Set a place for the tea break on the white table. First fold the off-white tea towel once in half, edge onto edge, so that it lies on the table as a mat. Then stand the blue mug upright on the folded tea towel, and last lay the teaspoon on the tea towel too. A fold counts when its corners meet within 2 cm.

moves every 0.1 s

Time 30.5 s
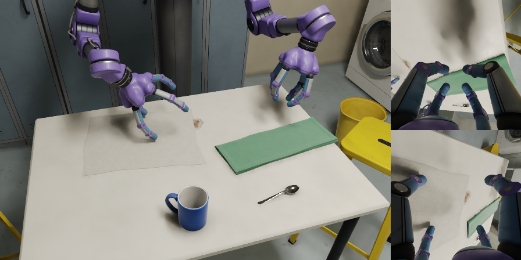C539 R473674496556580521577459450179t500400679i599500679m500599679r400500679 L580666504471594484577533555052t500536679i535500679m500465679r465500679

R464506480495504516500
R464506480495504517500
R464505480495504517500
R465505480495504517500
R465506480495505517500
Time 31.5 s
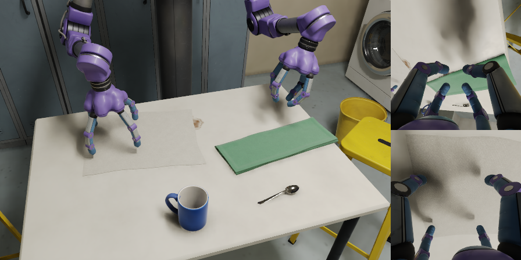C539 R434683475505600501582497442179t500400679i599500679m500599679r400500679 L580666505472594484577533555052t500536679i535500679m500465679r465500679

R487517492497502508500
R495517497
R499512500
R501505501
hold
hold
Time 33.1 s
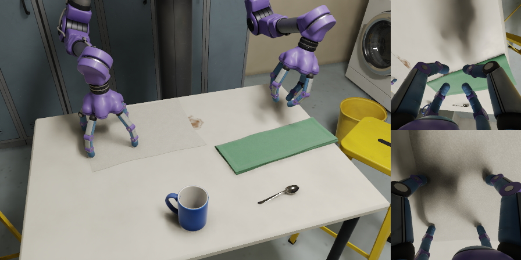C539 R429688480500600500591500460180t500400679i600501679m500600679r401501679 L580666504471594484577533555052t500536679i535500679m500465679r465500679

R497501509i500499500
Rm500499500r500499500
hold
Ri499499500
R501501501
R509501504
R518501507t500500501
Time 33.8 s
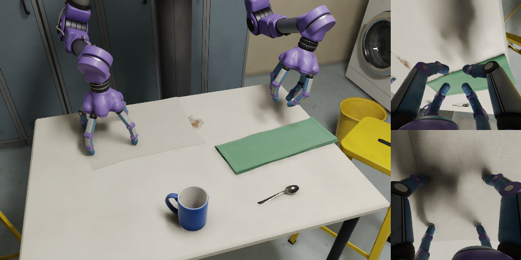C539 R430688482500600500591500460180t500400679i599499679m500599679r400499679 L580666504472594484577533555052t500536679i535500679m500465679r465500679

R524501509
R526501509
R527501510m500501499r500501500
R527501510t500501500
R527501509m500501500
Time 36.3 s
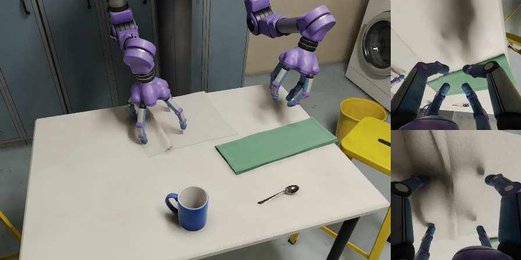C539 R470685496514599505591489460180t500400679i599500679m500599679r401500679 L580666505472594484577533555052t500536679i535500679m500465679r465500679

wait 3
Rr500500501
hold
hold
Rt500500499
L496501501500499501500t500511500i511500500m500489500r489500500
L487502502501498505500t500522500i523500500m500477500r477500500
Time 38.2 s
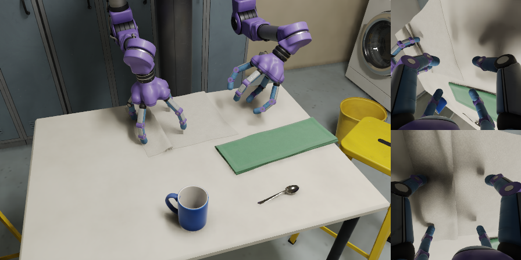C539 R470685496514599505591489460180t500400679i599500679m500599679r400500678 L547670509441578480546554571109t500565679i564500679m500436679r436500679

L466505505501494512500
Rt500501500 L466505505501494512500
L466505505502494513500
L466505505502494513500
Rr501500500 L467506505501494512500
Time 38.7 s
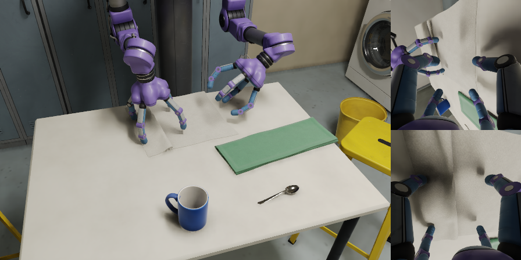C539 R470685496514599505591489460180t500400679i599500679m500599679r400500679 L526672512426562474523560577109t500565679i564500679m500436679r436500679

L469505505501494511500
L473506504501495510500
Rr501500500 L478507502501497508500
L484508501501498505500
L489509501500498503500
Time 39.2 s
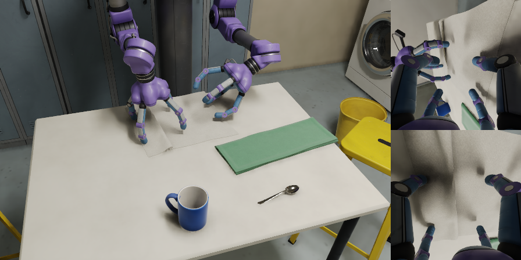C539 R470685496514599505591489460180t500400679i599500679m500599679r400500679 L514675514420552469509560579109t500565679i564500679m500436679r436500679

L492509500500499502500
L495510499
L497509499
hold
Rt500501500r501500501
hold
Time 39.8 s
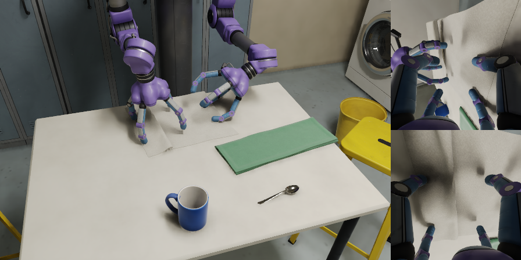C539 R470685496514599505591489460179t500401679i599500679m500599679r400500679 L512679514420551469508560579108t500564679i564500679m500436679r436500679

Lr499500500
hold
L505501501501500498500
L511501502502500495500
L515501503502500493500r499501500
L515501503502500493500t500502501
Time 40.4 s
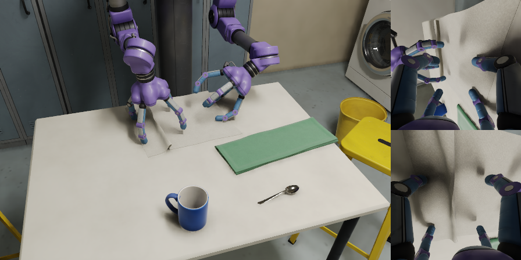C539 R470685496514599505591489460179t500401679i599500679m500599679r400500679 L516679514423557470512558581108t500563679i564500679m500436679r436500679

L515501503502500494500t500503501
Rt500499500 L515501503502500494500
L514501503502500494500
L513502503502500494500t500504500
Rr501500500 L509502502502500495500
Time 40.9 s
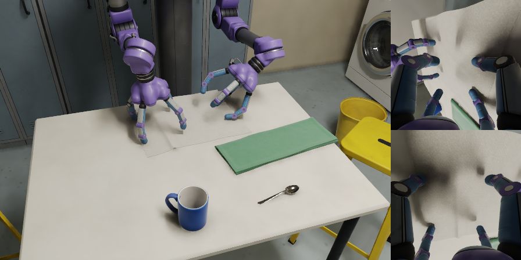C539 R470685496514599505591489460180t500400679i599500679m500599679r400500679 L523680516429564472516554583108t500563679i564500679m500436679r435500679

Lt500505500
L501501500
Rt500501500
Lt500505501
R503501501501500498500r502500500 L503501501500501499500
R508499503503500495500 L509502503501501497500
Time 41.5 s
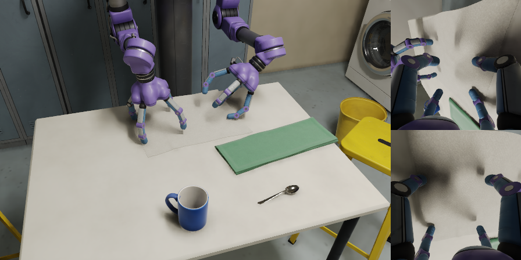C539 R470685496514599505591489460180t500400679i599500679m500599679r400500679 L525680516431567473518552584108t500564679i564500679m500436679r436500679

R513497504504500492500 L514502505501500495500
R514497505504500491500r501500500 L515502506502500494500
R515497505504500491500 L516503506502500494500t500505500
R515497505504500491500 L516503505502500494500
R515497505504500491500 L516503506502501494500
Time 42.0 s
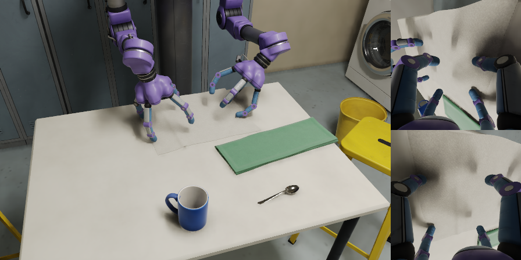C539 R477683498526596510589480459180t500400678i599500679m500599679r401500678 L532680519437574476522547585109t500564679i564500679m500436679r435500679

R514497505504500491500t500501501 L516503506502501494500
R511498504503500493500r500500501 L513503504501500495500t500505501
R505499502502500495500 L506502502
R502501501
hold
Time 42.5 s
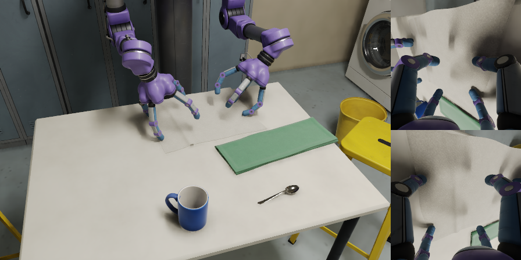C539 R482681500535593514587473458180t500400679i599500679m500599679r400500679 L538681521443579478526543586109t500565679i564500679m500436679r435500679

hold
R501499499 L501499501
R501497499t500506500i494500500m500494500r506500500 L502497501
R500494498500499499500t500512500i488500500m500487500r511500500 L503495501
R500493498i488500500m500488500r511500500 L502494500500501500500t500496500i494500500m500506500r506500500
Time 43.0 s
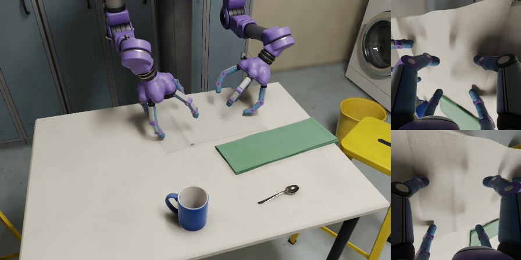C539 R482680500536592514587472458168t500406679i594500679m500594679r406500679 L539680521443579478526543586114t500569679i564500679m500436679r435500679

R500493497500498500500t500507500i488500500m500488500r511500500 L503495498500502499500t500489500i488500500m500512500r512500500
R500495496500498500500t500504500i488500500m500487500r511500500 L504495495499503498500t500488500i488500500m500512500r512500500
R500497493499496500500t500504500i488500500m500487500r511500500 L505496492499505497500t500487500i487500500m500513500r512500500
R501499490499495500500t500506500i488500500m500487500r511500500 L505497491499506497500t500487500i487500500m500513500r513500500
R501500488498494500500t500508500i488500500m500488500r511500500 L505498490500506496500t500486500i487500500m500513500r512500500
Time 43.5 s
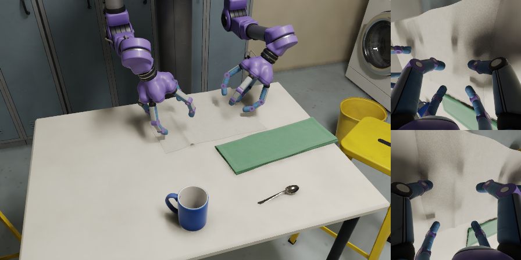C539 R482678496535592515589472464135t500418679i574500679m500573679r424500679 L541678518445581481535543583076t500550680i546500679m500454679r453500679

R501500488498494500500t500509500i488500500m500488500r511500500 L506498490500506496500t500486500i488500500m500512500r513500500
R501500488498494500500t500509500i488500500m500488500r512500500 L506499490499506495500t500491500i494500500m500506500r506500500
R501500488498494500500t500509500i488500500m500488500r512500500 L506500490499506495500t500493499i495500499m500505499r506500499
R500500488498494500500t500511500i488500500m500488500r512500500 L505500490499506496500t500495498i494500498m500506498r506500498
R501500488498493500500t500511500i488500500m500488500r512500500 L506500490499506496500t500491496i487500495m500513495r513500495
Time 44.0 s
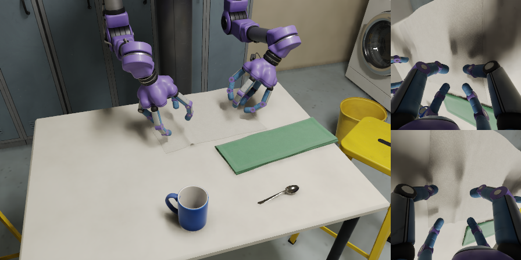C539 R483678490534593516592471475106t500431679i558500679m500557679r440500679 L544677513449585485546541579053t500537679i536500679m500464679r464500678

R501500488498493501500t500512500i488500500m500488500r513500500 L507500490499506495500t500497499i497500499m500503499r503500499
R501500488498494501500t500513500i488500500m500488500r513500500 L506500490499506495500t500495498i493500497m500507497r507500497
R501501487498494500500t500513500i488500500m500488500r513500500 L506500489499507495500t500504502i507500503m500493503r494500503
R501501487498494500500t500513500i488500500m500490500r513500500 L506500489499507495500
R501500488498494500500t500513500i494500500m500495500r506500500 L506501490500506495500
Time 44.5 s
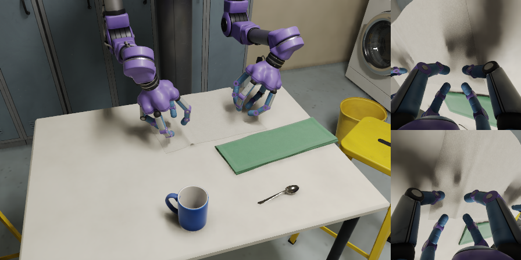C539 R483678484531594517595471487069t500451679i540500679m500539679r458500679 L548678508455588490558538572047t500534678i533500678m500467678r467500678

R501500488498494500500t500513500i495500500m500496500r506500500 L506500490500506496500
R500500488498493500500t500512495i483500493m500483493r518500493 L505500490499506496500
R500501487498493500500t500505500i498500500m500499500r503500500 L506500490499506495500
R501501489498494500500i502500501m500502501 L505501491499506495500
R501500490498495500500t500499502r493500503 L506500490499506495500
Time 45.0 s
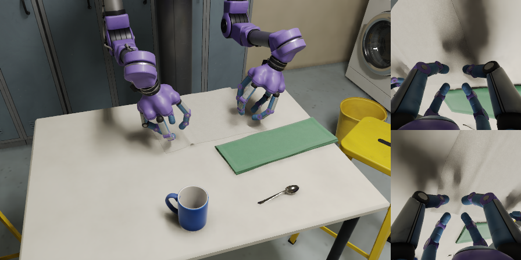C539 R483678477529594518596471501050t500464679i533500678m500534678r466500679 L551678502461592494570534563052t500536679i536500679m500464679r465500679

R501500491498496500500 L505500491499505496500
R500500491498496501500 L505500491499505496500
R500500491498496501500 L505501492499505496500
R501501492498496500500 L504500493499505497500
R501500495
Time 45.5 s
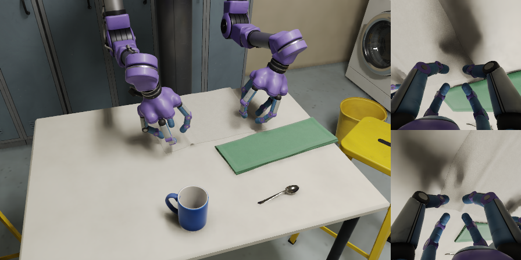C539 R483679473527595517596472508051t500465679i535500679m500535679r465500679 L553678498466594495577530556052t500536679i536500679m500464679r465500679

R500500498500499500500 L501500498500501499500
hold
R500500500 L500500500
hold
R500504500502500501500 L500505500502500501500
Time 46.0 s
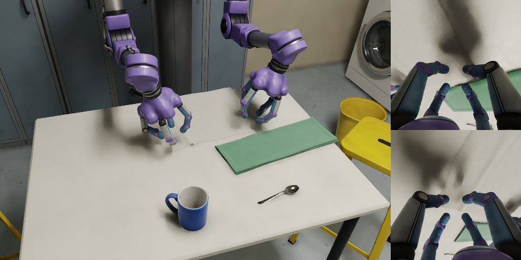C539 R484679472526595517595472509051t500465679i535500679m500535679r465500679 L554678498467594496578530556052t500536679i536500679m500464679r465500679

R500513499507500503500 L501513499507500503500
R501518498509500503500 L501518498509500503500
R501517498507500502500 L501517498507499502500
R500512500503500501500t500505500i495500500m500495500r506500500 L500512500504500501500t500496500i495500500m500505500r505500500
R500506499501500501500 L501505500501500501500
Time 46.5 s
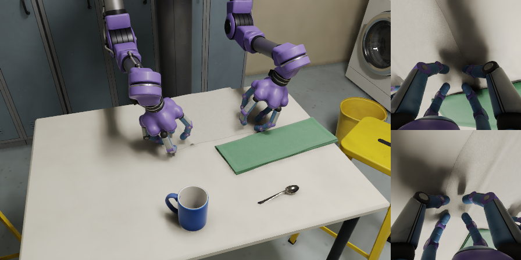C539 R484686472523593528596474506046t500468678i533500679m500533679r467500679 L554686498463593507577526559047t500533678i534500679m500466679r467500679

Rt500504501i495500500 L501502499t500496501i495500500m500505500r505500500
R500502499t500503501i494500500m500495500r505500500 Lt500496501i495500500m500505500r505500500
Rt500504501i495500500m500495500r505500500 L500502499t500496501i495500500m500505500r505500500
R500502499t500504501i494500500m500495500r505500500 Lt500496500i495500500m500505500r505500500
Rt500504501i494500500m500495500r505500500 L500502499t500496500i494500500m500506500r505500500
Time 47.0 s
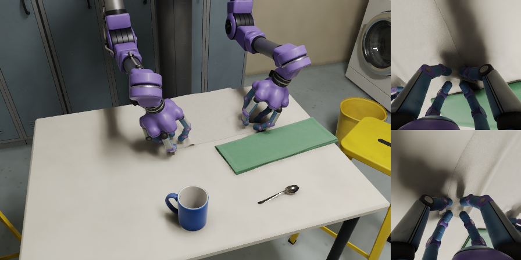C539 R484686471522593528597475506032t500475679i526500679m500527679r475500679 L554686497463593506576526559033t500526679i527500679m500473679r474500679

R500502499t500504500i494500500m500495500r505500500 L500502499t500496500i494500500m500506500r505500500
Rt500505500i494500500m500495500r505500500 Lt500496501i494500500m500506500r505500501
R500502499t500504500i494500499m500495500r505499500 L500501499t500497501i494500500m500506500r505500501
R500502499t500504501i494500500m500495500r505499500 L501501498t500496500i494500499m500506499r505500500
Rt500504501i494500500m500494500r505499500 Lt500495500i494500499m500506499r506500499
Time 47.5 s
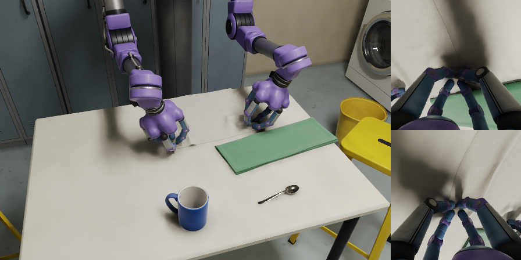C539 R484687471522593528597475506017t500484678i518500679m500520679r483500679 L554686497463593506576527559018t500519679i519500679m500481679r482500679

R500501499t500504501i495500500m500494500r505500500 L500502499i494500500m500506500r506500500
R501502499t500504500i494500499m500494499r505500500 L500501499t500496500i495500500m500505500r505500500
Rt500505500i494500499m500494499r505500500 L500501499t500496501i495500500m500505500r505500500
Rt500505500i494500500m500494500r503499500 L499501499i494500500m500506500r506500500
R501502501t500506500i494500499m500495500r501498499 Lt500495500i494500499m500506499r506501499
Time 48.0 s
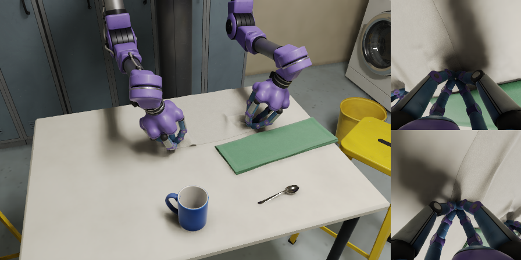C539 R484687470522593528597475506004t500489680i512500681m500513680r486503680 L554687496463593506576527559006t500513680i512500680m500488680r487499681

Rt500507499i491500501m500493499 Lt500494500i492500500m500508500r509501500
Rt500502498i490499499m500491500 Lt500493499i491500500m500509500r503501498
R501502501m500491500 Lt500498498i490500498m500511498
Rt500504498m501490498r504497498 Lt500484491i476500487m499524487r525502488
Rt500517492i474500486m502479485r519498489 Lt500473483i459500472m500541472r543503476
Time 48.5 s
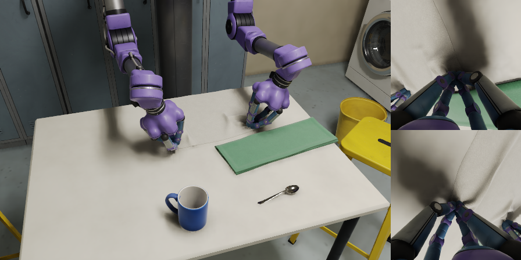C539 R484687470523593528597475506000t500490680i510500684m498509683r485502680 L554686496463593506576527559001t500511681i509501683m500490683r489498682

Rt500528483i458500471m502464469r534498476 Lt500465475i449499458m500552457r554502461
Rt500535474i447500456m502455456r544498464 Lr553502459
Ri448498457m502454458r543497465 Lt500465474r552503458
Rt500530478i451498461m502457463r540496469 Lm498551458
Rt500525483i459498471m502464472r533496477
Rt500519488i467498479m502472480r525496484
Rt500516490i471498482m502475483r522496487
hold
Ri470498482
Rt500519488i467498479m502472480r525496484
Rt500521487i464498477m502469478r528496482
Rt500517490i470498483m502475484r522496487
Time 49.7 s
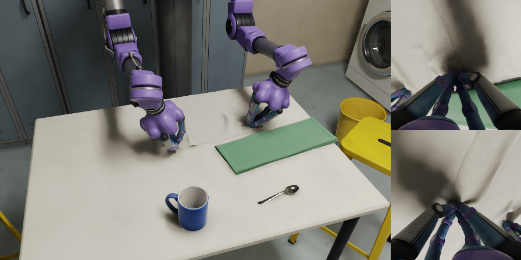C539 R484687470523593528597475506000t500493679i510502683m498510681r486504679 L555686496463593506576527559001t500511681i509501683m502491683r491497683

R500499500499500500500 L499501501500500500500
R499494501496500498500t500520487i465498478m502471479r526496483 L499496502496500498500
R499487501492500497500t500519489i467498480m502473482r525496485 L499489502493500497500
R498484502491500497500t500517490i470498482m502475484r522496487 L500484502491500497500t500468477i453499463m498548463r549503463
R499484501491500496500 L501484502491500497500t500473482i460499472m498540471r541503472
